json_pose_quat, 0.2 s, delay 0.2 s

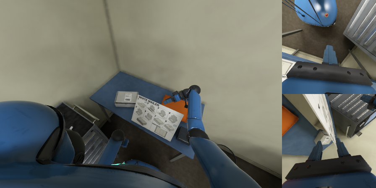R 616 -33 305, -14 71 -69, -82 31 49, 46. L 239 210 123, 0 0 -100, 0 100 0, 0. Base. Camera 104 23 963, 61 19 -77, 30 -95 0
{"right": {"position": [0.616, -0.033, 0.305], "rotation": [0.123, -0.454, 0.799, 0.374], "gripper": 0.046}, "left": {"position": [0.239, 0.210, 0.123], "rotation": [0.000, 0.000, 1.000, -0.002], "gripper": 0.000}, "base": [0.000, 0.000, 0.000]}

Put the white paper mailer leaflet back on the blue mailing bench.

{"right": {"position": [0.625, -0.065, 0.328], "rotation": [0.151, -0.356, 0.874, 0.295]}}
